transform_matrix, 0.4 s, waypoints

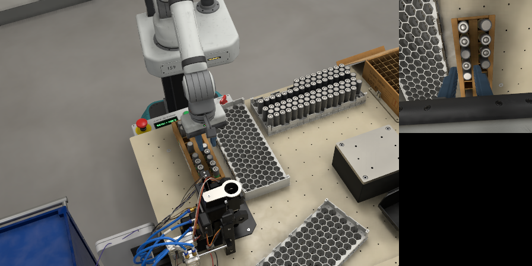R 633 -7 101, 0 0 -100, 14 -99 0, 26. Camera 1484 -107 1144, -65 6 -76, 21 97 -9
matrix: 0.990 0.140 -0.004 0.633 0.140 -0.990 0.003 -0.007 -0.004 -0.004 -1.000 0.101; gripper: 0.026

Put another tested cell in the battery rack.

matrix: 0.990 0.140 0.000 0.634 0.140 -0.990 0.001 -0.009 0.000 -0.001 -1.000 0.068
